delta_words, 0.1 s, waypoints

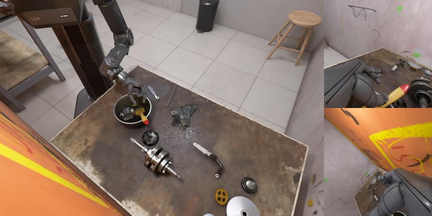R -320 134 425, 93 31 21, 8 39 -92, 81, tips 13 -10 103, 18 89 104, 3 89 105, -11 90 102, -24 88 86. L -112 610 483, 21 58 -79, -97 0 -26, 15, tips 13 -20 104, 12 -59 106, 5 -36 61, -9 -35 53, -18 -32 49. Camera 753, -2 81 59, 100 2 0

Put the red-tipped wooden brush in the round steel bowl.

R left 1 L right 1 down 1 tipaway 0 close 1t501500500i500501500m500499502r500500501l500500500
